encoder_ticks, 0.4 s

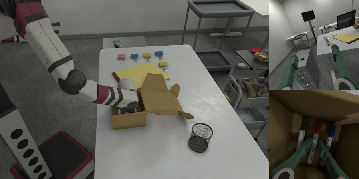R joints -8 43 58 -112 57 -81, 290 -437 770, 17 17 -97, 71 -71 0, 13. L joints -3 27 63 -45 55 -123, 456 296 953, 78 -62 -7, -63 -78 -4, 100. Torso joints 865. Camera -220 -889 1495, 60 48 -65, 63 -78 0
1957,2538,2703,771,2696,1129,13,2017,2355,2760,1539,2679,654,100,865

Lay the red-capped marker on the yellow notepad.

1925,2582,2796,781,2726,1196,0,2016,2356,2760,1539,2679,653,100,866
